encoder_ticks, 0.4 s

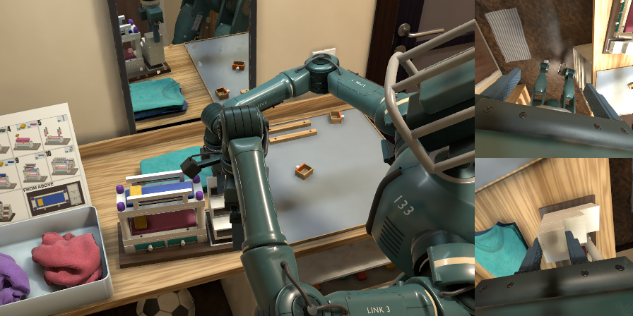R joints 84 53 -91 90 -93 84 -158, 499 -300 146, 0 0 -100, -27 96 0, 40. L joints 111 27 -73 94 -68 114 -105, 406 95 435, 0 0 -100, 0 -100 0, 110. Torso joints 412. Base. Camera 337 821 1205, 8 -75 -65, -100 -9 -1
3005,2655,1011,3077,984,3004,250,40,3307,2351,1220,3112,1273,3346,848,110,412,0,0,2048

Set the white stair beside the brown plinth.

2998,2635,1009,3050,979,2997,243,28,3307,2352,1220,3113,1274,3346,848,110,412,0,0,2048
